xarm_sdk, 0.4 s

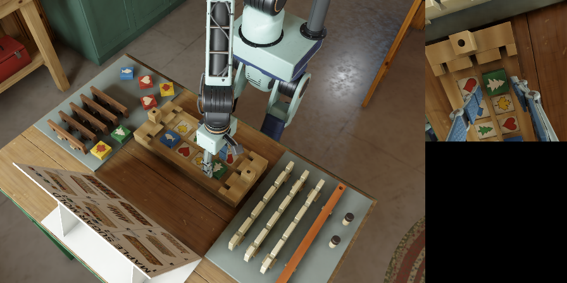R 475 151 74, 0 -1 -100, 100 0 0, 60. Base. Camera 935 483 999, -46 -34 -82, -61 79 1
arm.set_servo_cartesian([475.2, 151.1, 74.1, -179.7, 0.3, 89.9])
arm.set_gripper_position(369)
base.move(0.0, 0.0, 0.0)

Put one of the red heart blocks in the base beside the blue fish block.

arm.set_servo_cartesian([453.9, 90.0, 108.8, -179.9, 0.4, 84.5])
